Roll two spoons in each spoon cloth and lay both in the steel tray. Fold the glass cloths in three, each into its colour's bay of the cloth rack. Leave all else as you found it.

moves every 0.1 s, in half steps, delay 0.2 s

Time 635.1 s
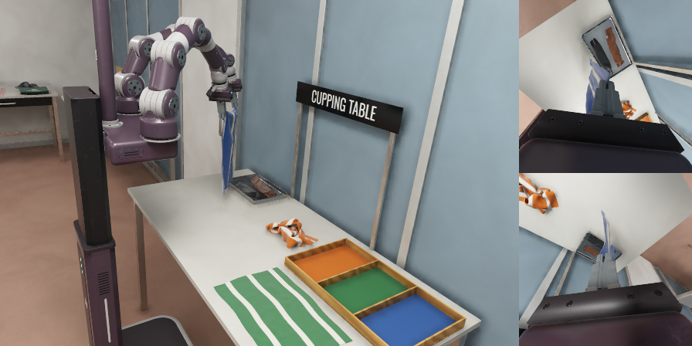C521 R461604683507598519402503521002e436514615 L473604737521596518597483481003e413521684

R498494496496498502500 L499498502503504499500
Re504494512 L500498500
hold
L499498497500500500500
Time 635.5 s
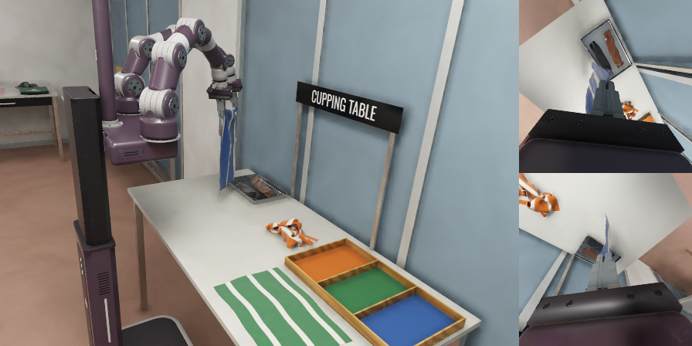C521 R460603683505599516402502520002e437514616 L473603738521596519596483478003e413522685

R498498496 L498498496
hold
hold
L499496494
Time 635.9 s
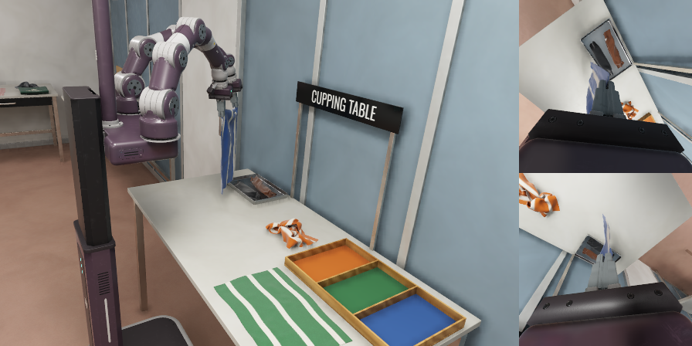C521 R460603683505598516402502520002e437514616 L473603738521596519596483478003e413522685

R499498494
hold
hold
hold
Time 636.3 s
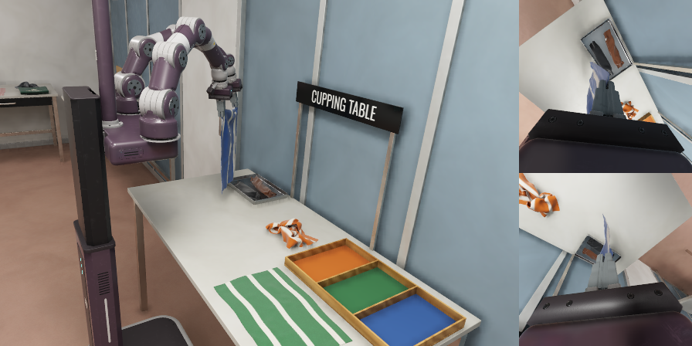C521 R460603683505598517402502520002e437513616 L473603738521596519596483478003e413522685

hold
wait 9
B501498498
B503493493
B506486485
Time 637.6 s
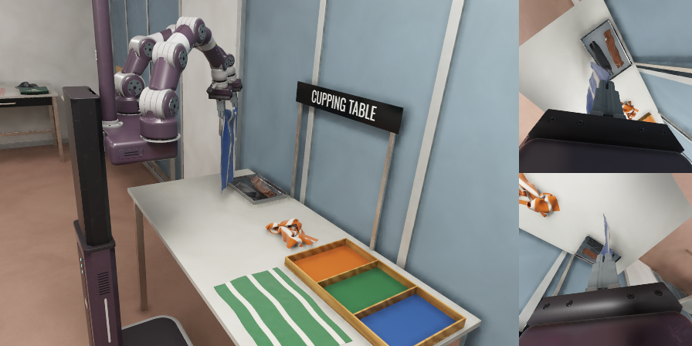C521 R461603683506599516402502520002e437513616 L474603738521596518596483477003e413522684

B509478476
B513470468
L506498490 B516463461
B518457454
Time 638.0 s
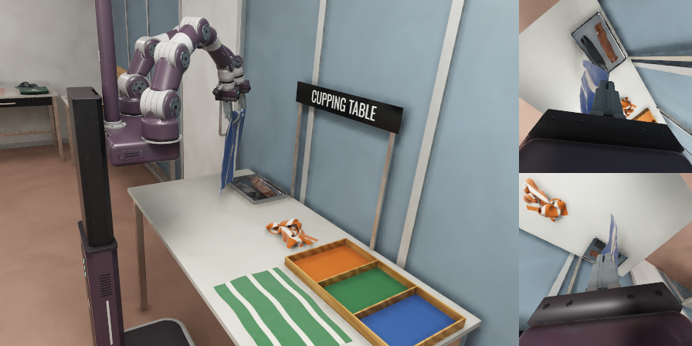C521 R474603672507599516404502527002e446513605 L491603726523596517594483471003e428522676

B520451448
B521446442
B522442438
B524439435
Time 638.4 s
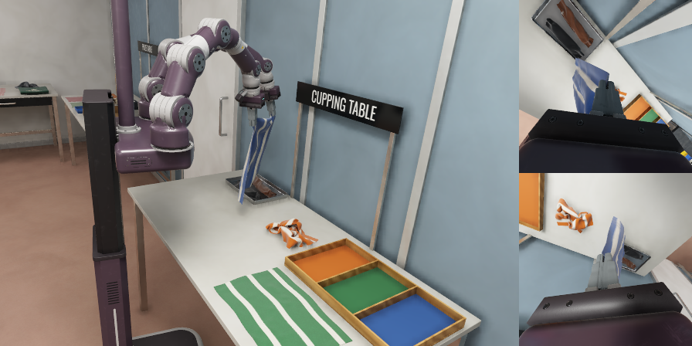C521 R503603642509599515409502542002e465513581 L528604692525596513588483456003e457522653

B525437433
B524437432
B524437433
B524438434
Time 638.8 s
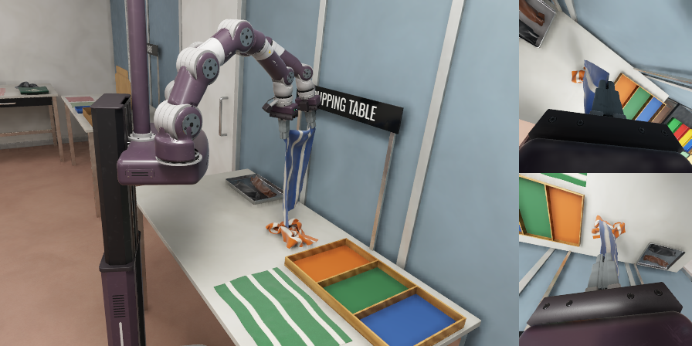C521 R533603596512599513420502560002e482513545 L567604641527596508578484439003e489521618

B524440436
B523443440
B521447444
B519453449
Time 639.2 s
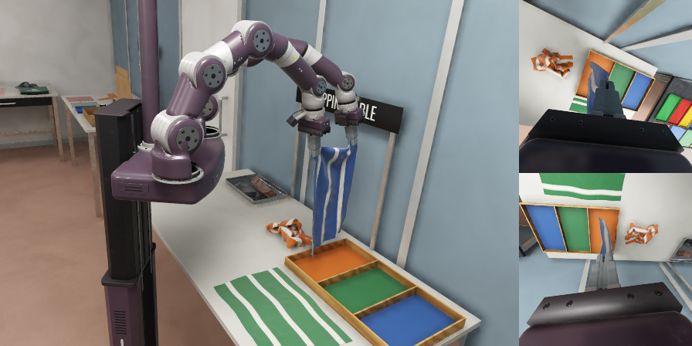C521 R551603548514598510433502574002e492513508 L594603585528596503564483425003e513521578

B517459456
B514465463
B511473471
B508481479
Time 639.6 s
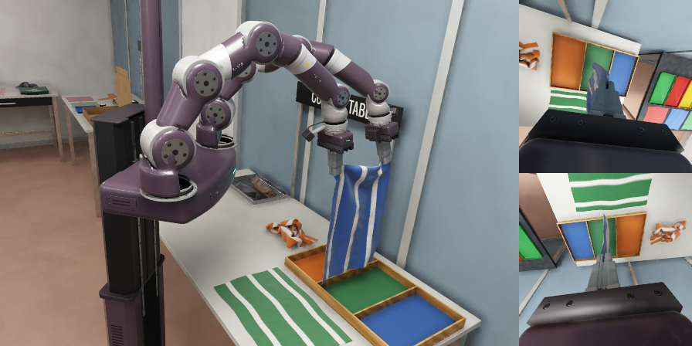C521 R558603512515598508444502583002e494513481 L606603542528596499553484417003e525521547

B505488487
B503495495
B509499500
B521500501
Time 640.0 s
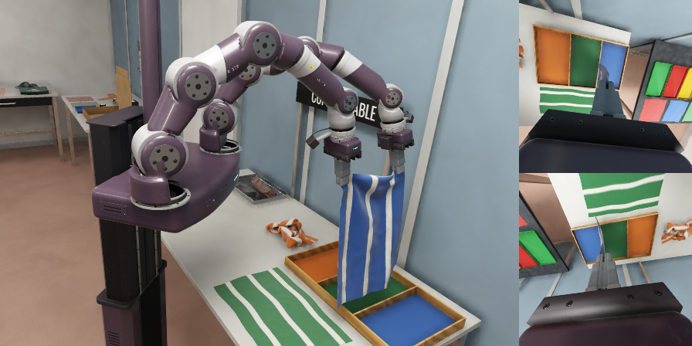C521 R559603500516598508448502585002e494513473 L608603528528596498549484414003e528521537

B533500501
B542500500
B546499500
B545499500
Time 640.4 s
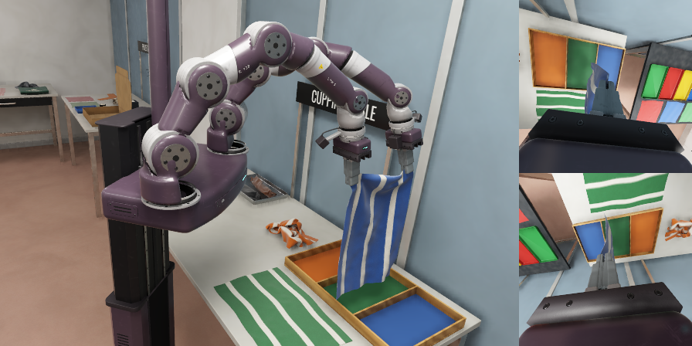C521 R574603497516598507448502585002e507514469 L623603525528596497549483415003e541522533

B541499501
B531499501
B518499500
hold
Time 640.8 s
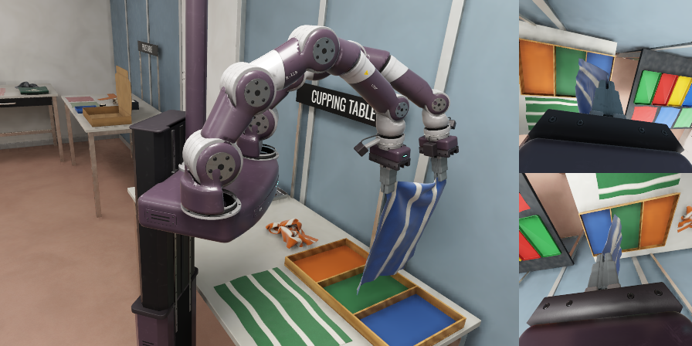C521 R591604492515599508447502585002e523513464 L639604520528596498549484415003e557521528

hold
hold
hold
hold
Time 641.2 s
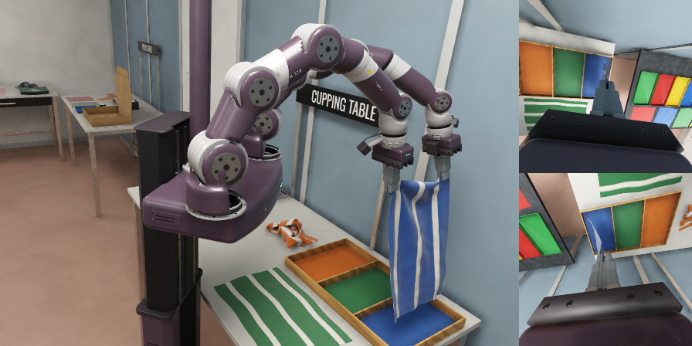C521 R589603492516598507447502585002e525513463 L638603521528596497549483415003e558521528

hold
hold
hold
hold
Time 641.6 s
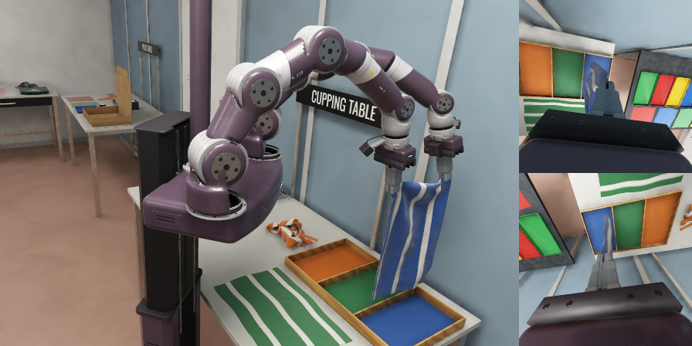C521 R591604492515599507448502585002e525514463 L640604520528596497549483415003e559522528

hold
hold
hold
hold
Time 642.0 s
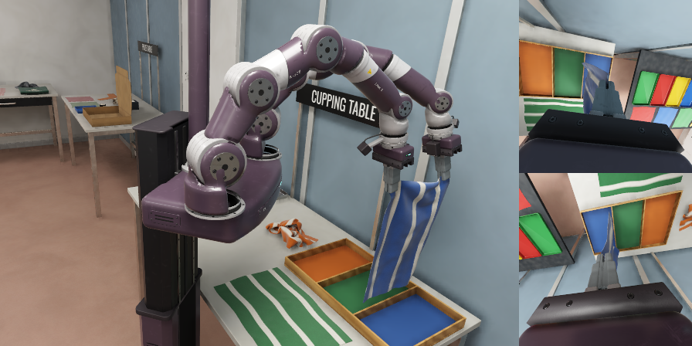C521 R590603492516598507448502585002e525513463 L639603520528596497549483415003e559522528

hold
hold
hold
hold
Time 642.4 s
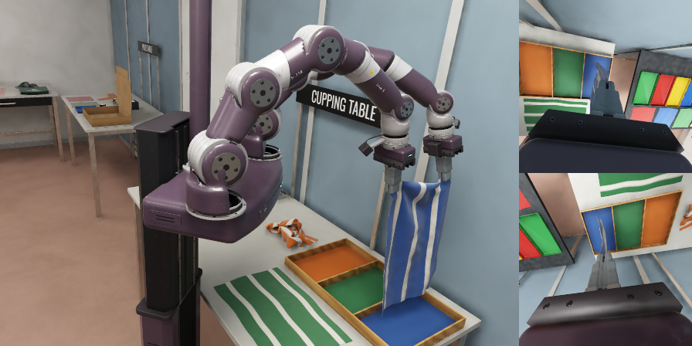C521 R591603492516598507448502585002e525513463 L639603520528596497549483415003e559522528

hold
hold
hold
hold
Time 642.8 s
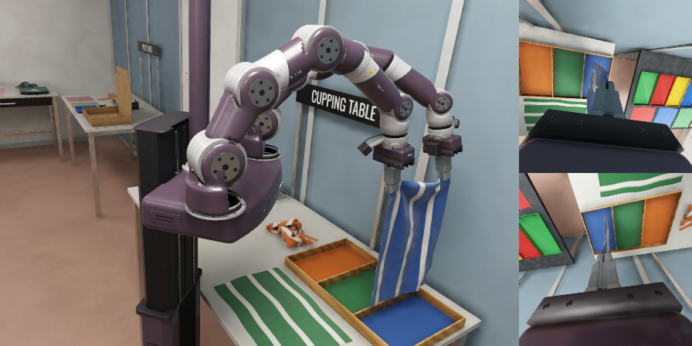C521 R590603492516598507448502585002e525513463 L639603520528596497549483415003e559522528

hold
hold
hold
hold
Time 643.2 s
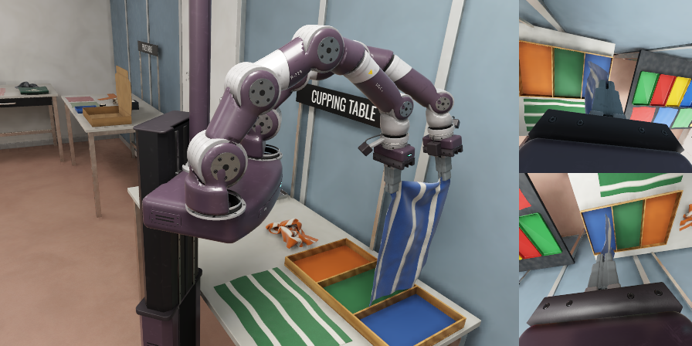C521 R590603492516598507448502585002e525513463 L639603520528596497549483415003e559522528

hold
hold
hold
hold
